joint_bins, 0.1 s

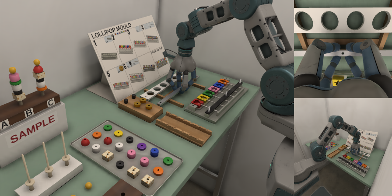R joints 11 5 36 93 0 51 118, 634 -149 875, 0 0 -100, -70 -72 0, 26, tips 0 -23 157, 23 0 157, 0 22 157, -22 0 157. Torso joints 585. Base. Camera 143 758 1434, 51 -68 -52, -79 -62 4

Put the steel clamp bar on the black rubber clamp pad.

128 128 127 128 128 129 128 17 128 126 129 131 128 130 128 131 130 126 128 129 128 128 128 128
